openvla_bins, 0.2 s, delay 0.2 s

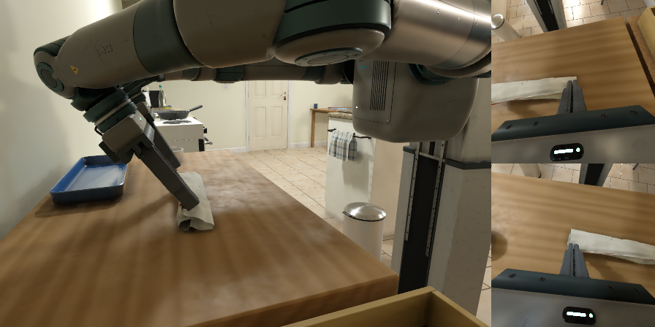R -179 0 729, 46 81 35, 28 24 -93, 2. L -95 62 492, 55 76 36, 27 24 -93, 2. Base. Camera 235, -2 -97 -24

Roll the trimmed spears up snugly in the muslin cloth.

128 128 127 128 128 128 6 128 128 128 128 128 128 6 128 128 128
